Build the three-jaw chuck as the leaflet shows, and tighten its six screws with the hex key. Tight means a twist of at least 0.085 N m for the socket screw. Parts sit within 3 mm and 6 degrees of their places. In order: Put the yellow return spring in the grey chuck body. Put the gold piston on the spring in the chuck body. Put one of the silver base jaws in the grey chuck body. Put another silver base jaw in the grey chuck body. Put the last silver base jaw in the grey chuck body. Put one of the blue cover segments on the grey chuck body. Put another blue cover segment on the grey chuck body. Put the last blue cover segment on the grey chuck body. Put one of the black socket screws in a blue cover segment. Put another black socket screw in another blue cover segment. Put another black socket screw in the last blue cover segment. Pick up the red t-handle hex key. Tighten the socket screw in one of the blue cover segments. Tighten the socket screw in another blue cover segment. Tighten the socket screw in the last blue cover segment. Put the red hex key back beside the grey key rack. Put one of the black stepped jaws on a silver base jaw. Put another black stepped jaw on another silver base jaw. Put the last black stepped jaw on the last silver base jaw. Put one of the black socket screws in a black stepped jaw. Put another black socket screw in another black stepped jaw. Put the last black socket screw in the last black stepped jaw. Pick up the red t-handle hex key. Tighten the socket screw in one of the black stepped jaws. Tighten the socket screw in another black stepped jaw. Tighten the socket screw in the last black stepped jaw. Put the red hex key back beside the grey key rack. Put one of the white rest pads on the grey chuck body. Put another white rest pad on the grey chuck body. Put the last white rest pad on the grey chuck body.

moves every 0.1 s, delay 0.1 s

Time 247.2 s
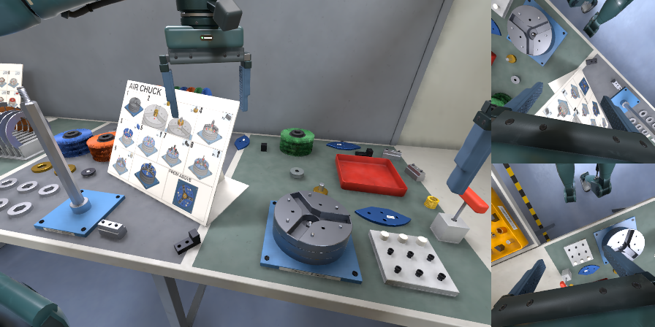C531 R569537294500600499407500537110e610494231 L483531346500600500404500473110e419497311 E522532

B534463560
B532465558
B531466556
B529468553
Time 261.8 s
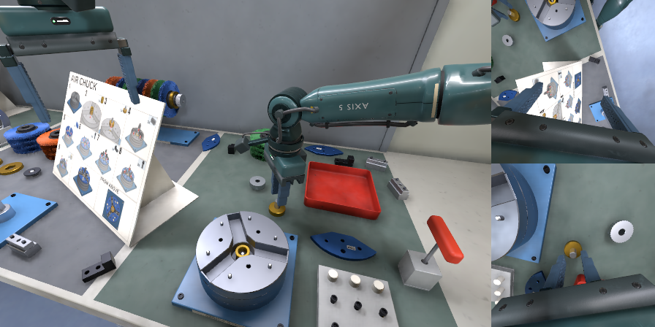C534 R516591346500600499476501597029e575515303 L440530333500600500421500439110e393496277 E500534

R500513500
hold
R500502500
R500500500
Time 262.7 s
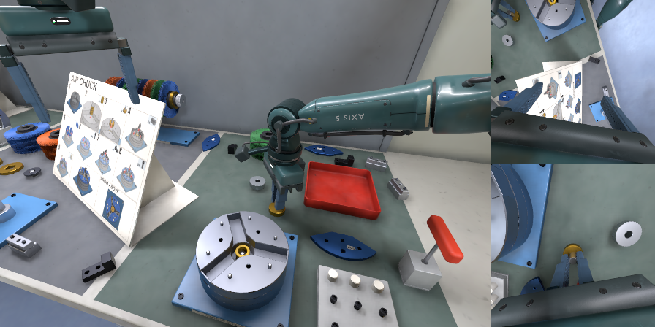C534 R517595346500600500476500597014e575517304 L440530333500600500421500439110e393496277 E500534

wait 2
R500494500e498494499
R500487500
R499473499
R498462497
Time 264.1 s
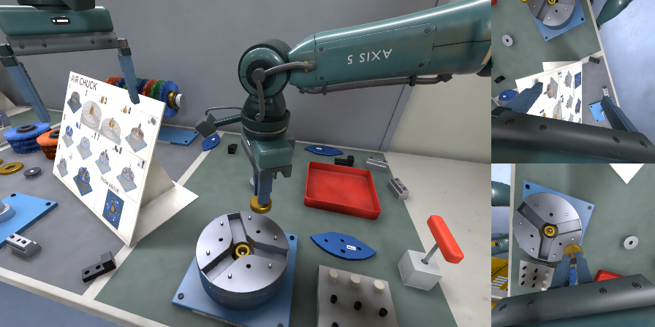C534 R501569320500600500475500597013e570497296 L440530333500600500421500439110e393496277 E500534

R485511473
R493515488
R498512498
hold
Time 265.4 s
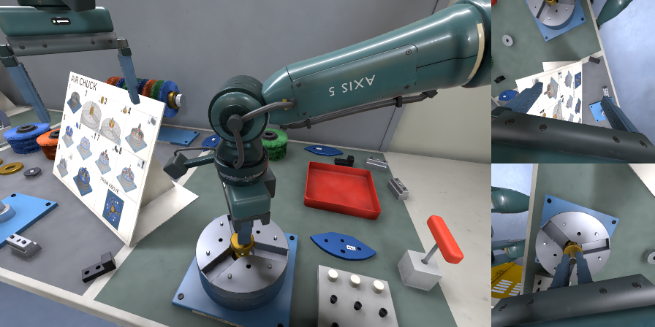C534 R496576310500600499475501597013e566498297 L440530333500600500421500439110e393496277 E500534

R500505500
R500505500
R500505500
R500505500
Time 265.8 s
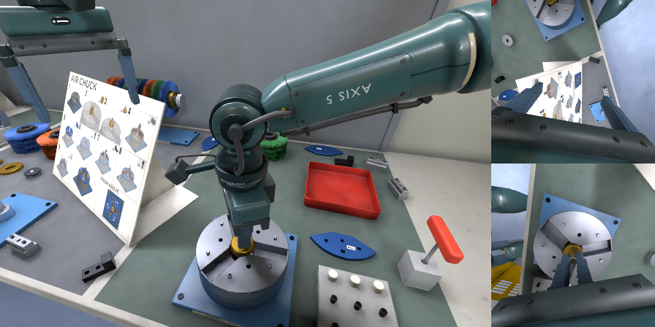C534 R496579310500600500475500597013e566500298 L440530333500600500421500439110e393496277 E500534

R500505500
R500505500
hold
hold
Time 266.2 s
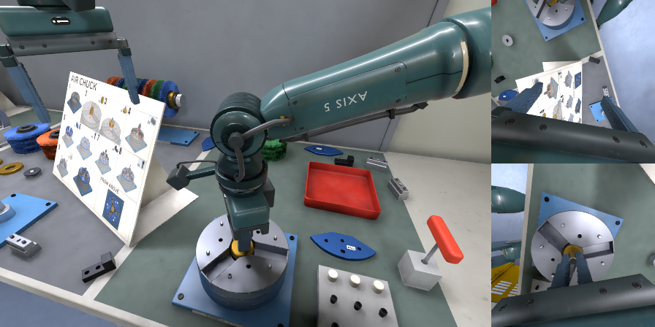C534 R496581310500600500475500597013e566500299 L440530333500600500421500439110e393496277 E500534

R500501500500500501510
R500501500500500501509
hold
hold
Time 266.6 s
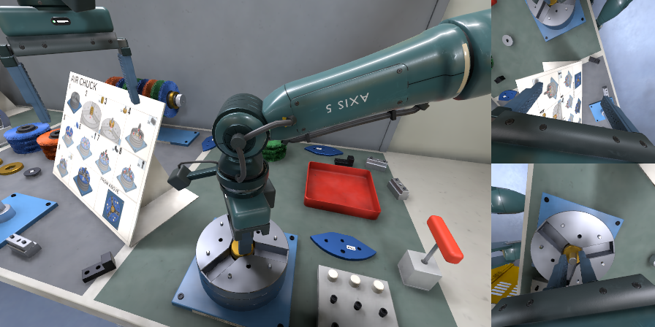C534 R496581310499600500475500597022e566501299 L440530333500600500421500439110e393496277 E500534

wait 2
R500498500
R500488500
R503479501500501500500
R515480507500507500500e514490491
R529488515500515500500e524493489
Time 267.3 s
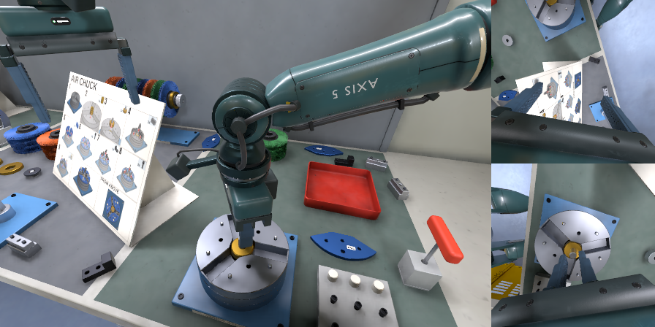C534 R497576311499600500477500597022e567499298 L440530333500600500421500439110e393496277 E500534

R542497522500522500500e533498488
R551502526500526500500
R554504527500528500500
R554504528500529500500
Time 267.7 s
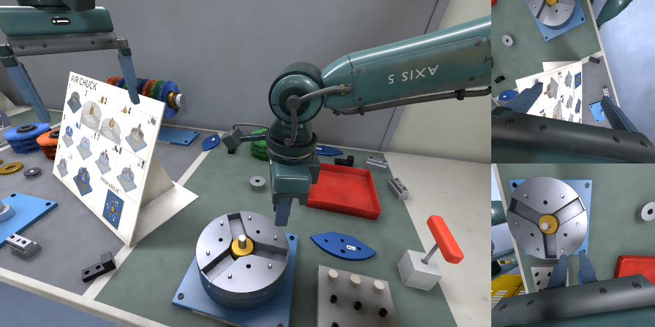C534 R515574320499600500510500600022e580498292 L440530333500600500421500439110e393496277 E500534

R553504528500528500500
R554505528500528500500e526506487
R554505528500528499500e524509488
R554504528500529499500e525517491
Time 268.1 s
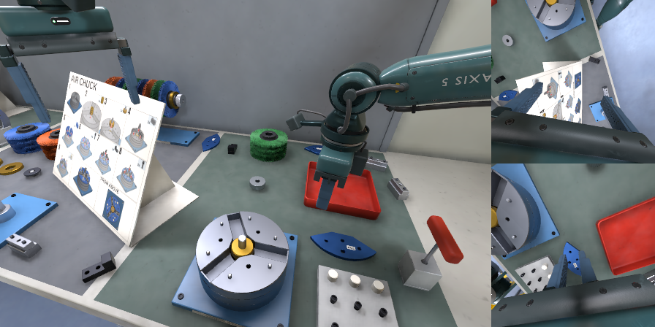C534 R538577332499600500549501587022e595501287 L440530333500600500421500439110e393496277 E500534

R553505528500528500500e525525494
R554506529500528500500e521523495
R554507528500528500500
R554508528500529500500e512518498
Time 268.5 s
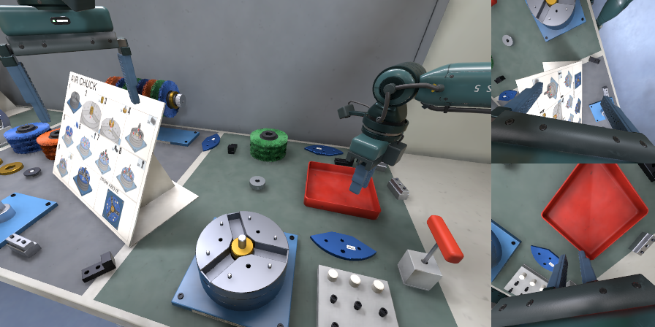C534 R564579345499600500583501555022e606511283 L440530333500600500421500439110e393496277 E500534

R553509528500529500500e508518501
R553510528500528500500
R550509527500526500500
R544508524500523500500
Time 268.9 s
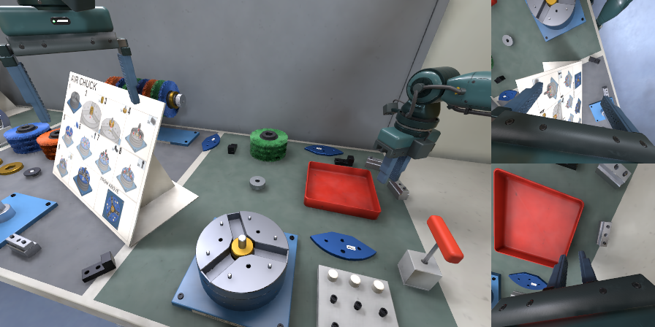C534 R587583356499600500598502517022e608518284 L440530333500600500421500439110e393496277 E500534

R534507519500518499500
R523505513501513499500
R511502507
hold
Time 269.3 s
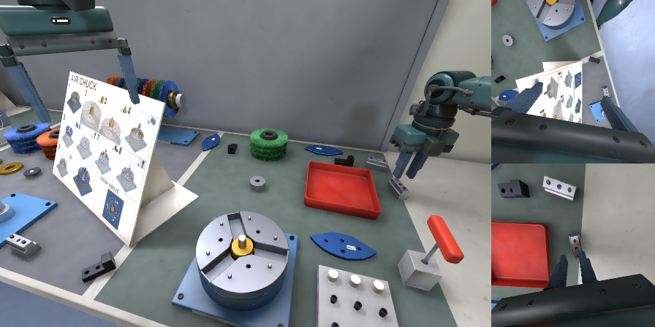C534 R597585361499600500600501497022e606521287 L440530333500600500421500439110e393496277 E500534

R499500500500500500500
hold
R499501500500500500512
R501506501
R503513502499500499500
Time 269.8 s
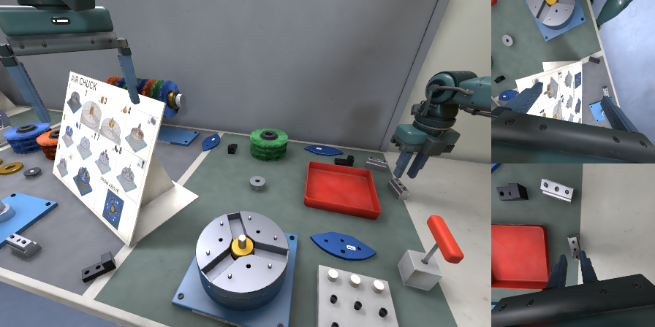C534 R597586362499600500600501497029e606521287 L440530333500600500421500439110e393496277 E500534

R503516502
R501515501
R501513500
R501512500
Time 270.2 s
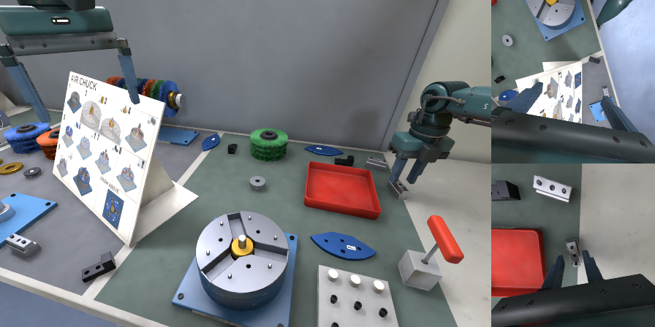C534 R598592362500600499600500497034e606524289 L440530333500600500421500439110e393496277 E500534

hold
R500503500
hold
hold
R500499500500500500466
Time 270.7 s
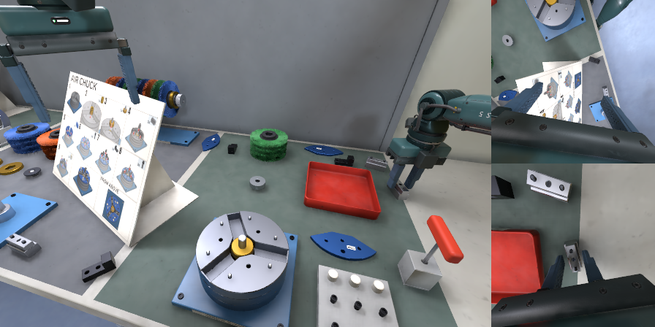C534 R599595362500600499600500497034e606525289 L440530333500600500421500439110e393496277 E500534

hold
hold
hold
hold
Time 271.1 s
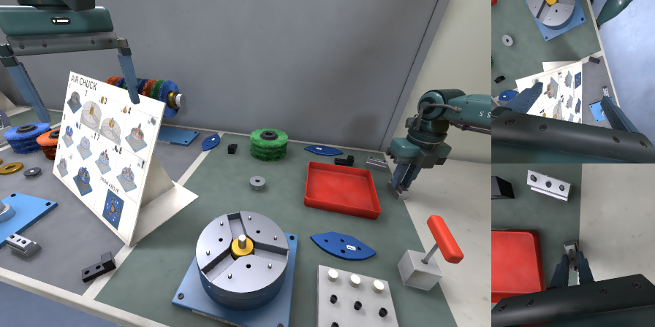C534 R599594362500600499600500497016e606525289 L440530333500600500421500439110e393496277 E500534

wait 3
R500495500
R499487500
R497472499501497500500
R495459497501493500500e500480494
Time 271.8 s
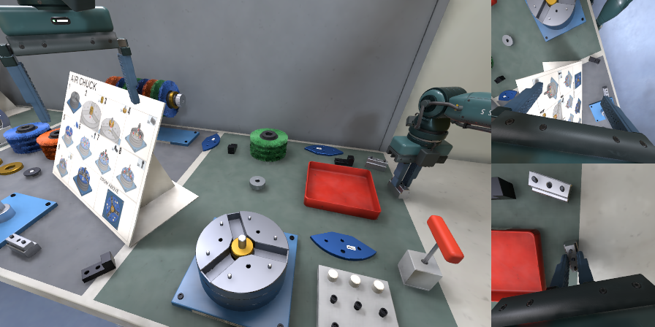C534 R598591362500600499600500497016e606523288 L440530333500600500421500439110e393496277 E500534

R489448493500485500500
R482446489500477500500
R472451484500471500500
R464461479500469500500
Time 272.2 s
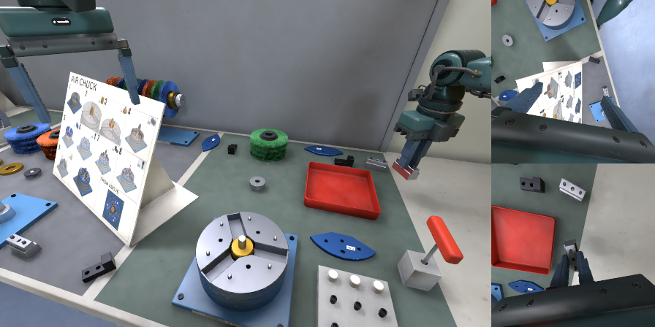C534 R594573360500600500598500517016e606516285 L440530333500600500421500439110e393496277 E500534

R456472475500468500500
R452482472500469500500
R449490471500470500500e499490495
R447495471500471500500e495490498
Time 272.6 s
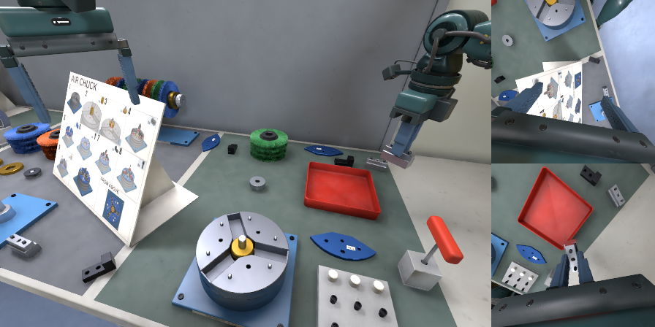C534 R574560349500600500578500563016e607509281 L440530333500600500421500439110e393496277 E500534

R446498470500471500500e493492502
R446500469499471500500e490493505
R446500470499472501500e487492508
R446500471500473501500
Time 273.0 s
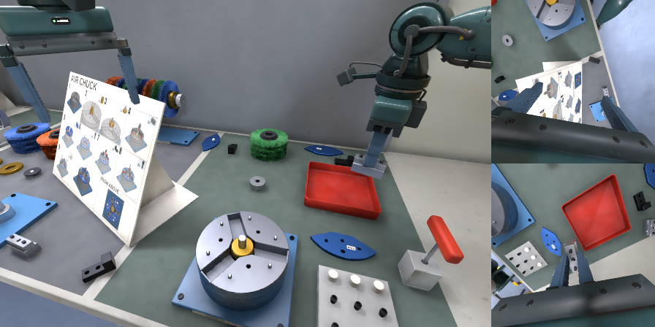C534 R554559338500600500549500587016e604506281 L440530333500600500421500439110e393496277 E500534

R446500471500472500500
R446500470500472500500
R446500470500472500500e472491515
R447500471500472500500e468491515
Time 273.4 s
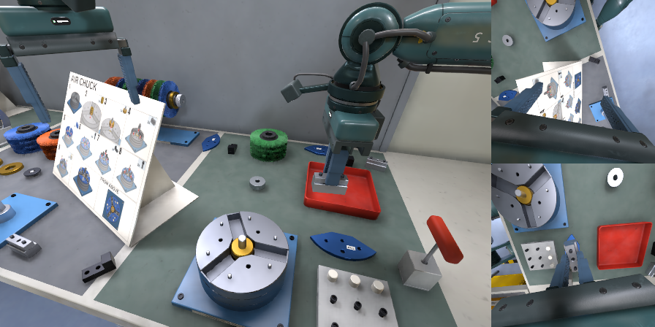C534 R531559325500600500510500600016e596503287 L440530333500600500421500439110e393496277 E500534

R446501470500472500500e464492516
R447503471500472500500e462495516
R447505471500471501500e459497516
R449509472499471501500e457500515
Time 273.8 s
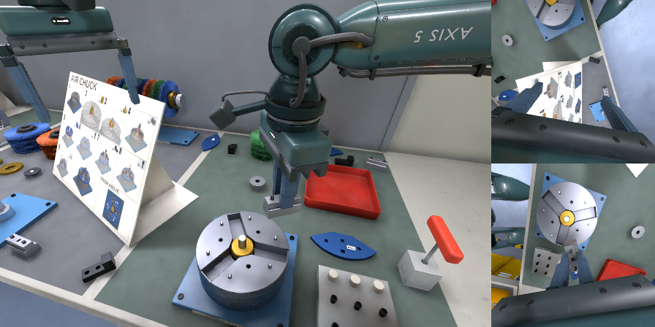C534 R509560313500600501469499595016e581499293 L440530333500600500421500439110e393496277 E500534

R455518476500474500500
R464526482500477500500
R477527489500485501500
R490521495500493501500
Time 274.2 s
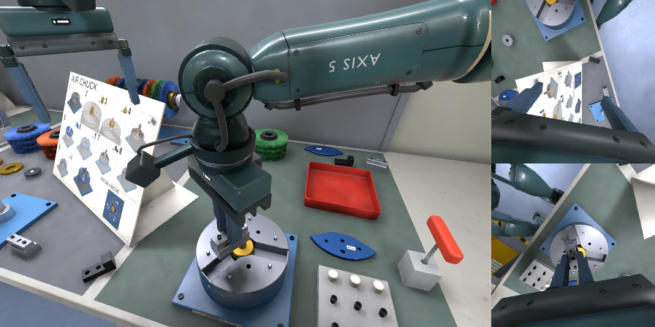C534 R489567303500600500435500576016e564501300 L440530333500600500421500439110e393496277 E500534

R497512498
hold
R500500500500500500500
hold
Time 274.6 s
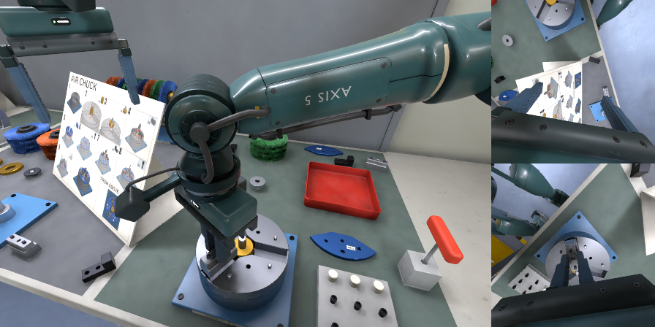C534 R486574301499600500430499571016e561504301 L440530333500600500421500439110e393496277 E500534

hold
R500501501
R500502502499500499500
R501504501
R501504500
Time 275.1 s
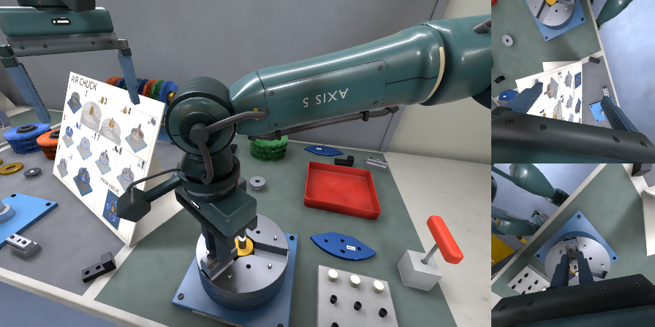C534 R487574302500600499430500571016e561505302 L440530333500600500421500439110e393496277 E500534

R500504500
R500504501
R500505500
R500505500
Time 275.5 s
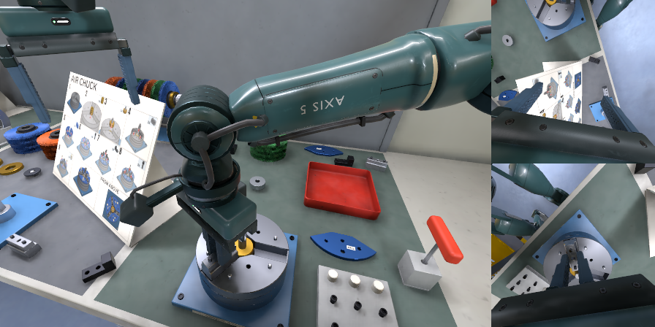C534 R487577302500600499430501571016e560506302 L440530333500600500421500439110e393496277 E500534

R500504500
R500504500
R500504500
R500504500
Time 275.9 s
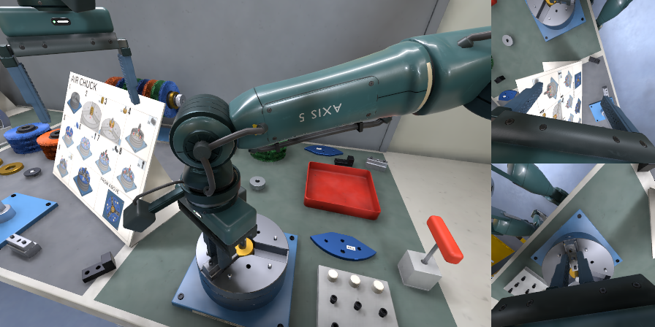C534 R487579302500600499430501571016e560507303 L440530333500600500421500439110e393496277 E500534

R500504500
R500504500
R500503500
hold
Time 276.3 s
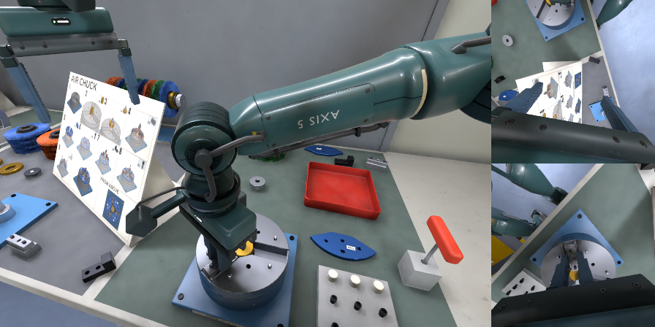C534 R487581302500600499430501571016e560508303 L440530333500600500421500439110e393496277 E500534

hold
R500499500
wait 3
R500500500500500500510 L490500497500498500460
R500500500500500500506 L477501495500496500460
L462505492500493500460
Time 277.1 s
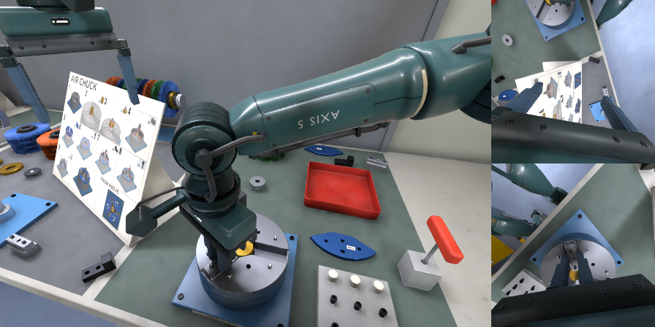C534 R487581302500600499430500571022e560508303 L437530332500600500422500438104e390497275 E500534

R500498500 L453510489500490500460
R500489500 L448519488500488500460e469520474
R500478499 L448527488500488500460e470523474
R506470499 L451535489499488500462e472528475
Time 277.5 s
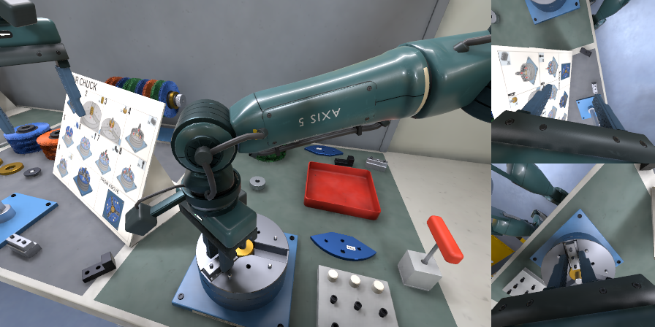C534 R487579302500600499430501571022e560507303 L420534329500600500430500428072e381503268 E500534

R514466499 L455542490499488500500e475531477
R531468499 L461547491500488500500e478533478
R547471499 L465550491500488500500e482531480
R556475499 L467553492500488501500e485530480
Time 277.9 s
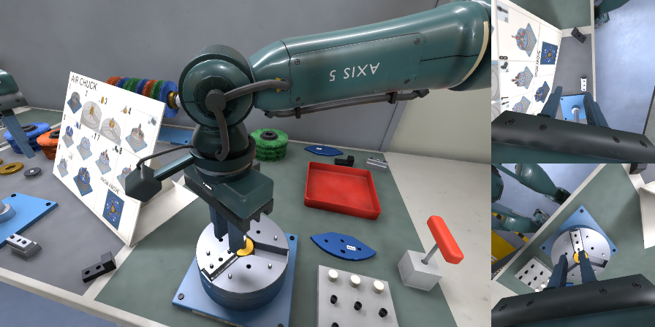C534 R493566301500600499430500571022e568502299 L401551325501600500444500417036e371515258 E500534

R558478499 L470552493500489501500e488527481
R559480499 L473551494500490500500e491526485
R559482499 L477544494500491500500e493524487
R560486499500500499500 L483534496500492500500
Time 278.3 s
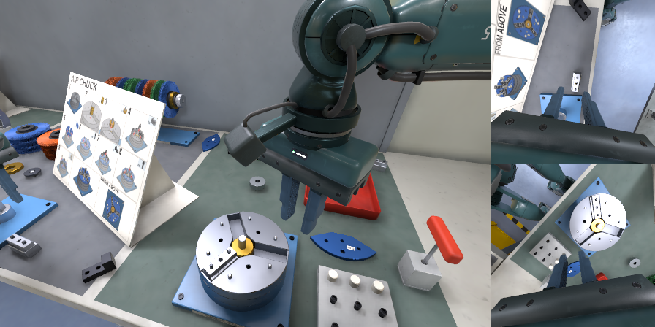C534 R517556301499600500430500571022e592502289 L388573322500600500458500409034e365527250 E500534

R561489499 L488523497500494500500
R558493499 L494511499
R552496500e535518466
R540499500
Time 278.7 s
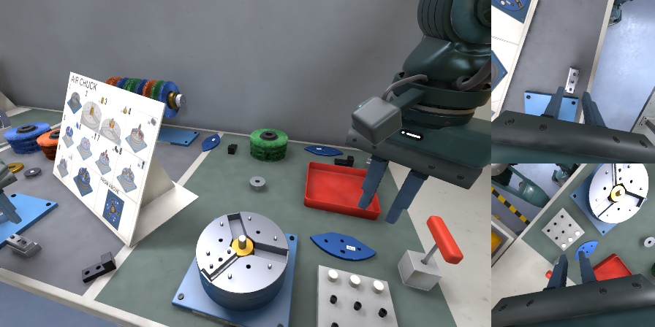C534 R542551301499600500430500571022e612510275 L382584320501600500466500406034e364533247 E500534

R527500500500500499500 L500500500
R513500500
hold
R500500500500500500500
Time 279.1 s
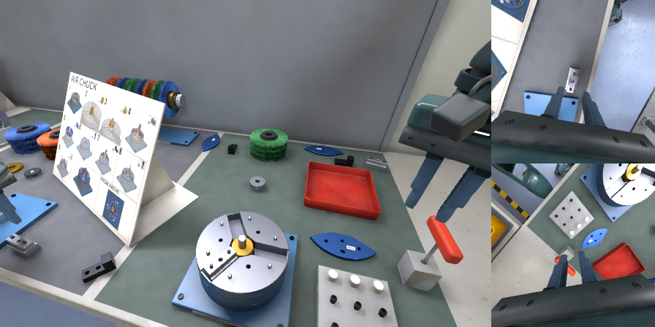C534 R554550300500600500430500571022e619514267 L382584320501600500466500406034e364533247 E500534

hold
L501501500
L506506500500501501500
L510512500
L509516499
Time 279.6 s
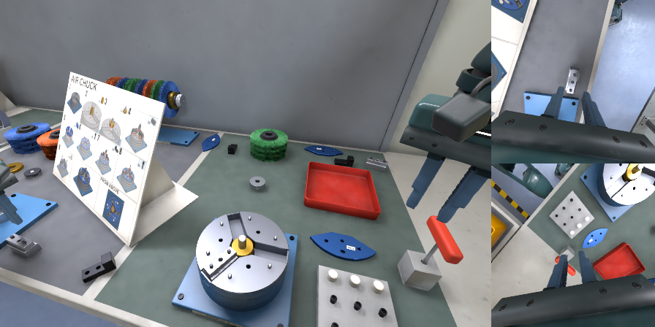C534 R554550300500600500430500571022e619514267 L383585320500600500465500406034e364533247 E500534

L504516500
L501515500
L501513500
L500508500
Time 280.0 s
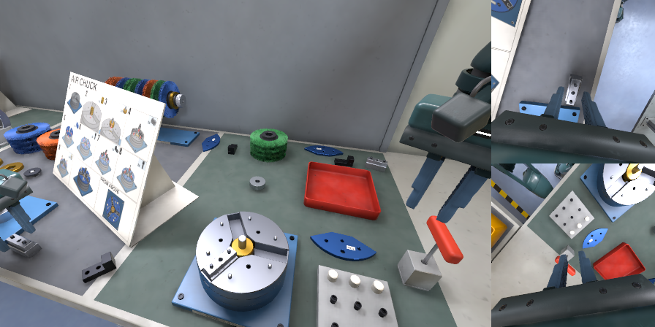C534 R554550300500600500430500571022e619514267 L386592320500600500465500406034e364533248 E500534

L500503500
hold
hold
L500500500500500500466
